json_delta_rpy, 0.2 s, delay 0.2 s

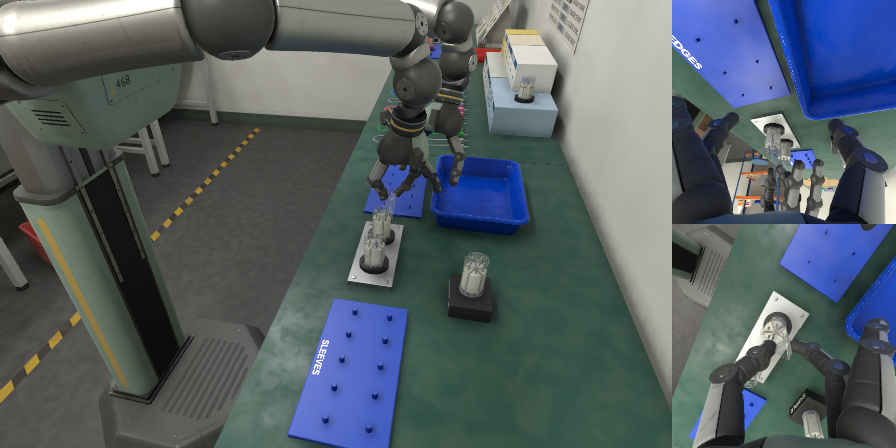R 582 66 127, -14 16 -98, 81 59 -2, 13, tips 0 -18 145, 23 93 137, 0 14 147, -23 90 138. L 643 203 106, -15 -34 -93, 92 -39 0, 105, tips 0 62 145, 23 -102 129, 0 -61 147, -23 -102 129. Base. Camera 664 -664 568, -21 79 -58, 97 24 -3

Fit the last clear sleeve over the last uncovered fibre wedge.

{"right": {"position": {"x": 0.1, "y": 0.0, "z": -0.5}, "rotation": {"roll": 0.0, "pitch": -0.4, "yaw": 0.0}, "grip": 0.00}, "left": {"grip": 0.84}}
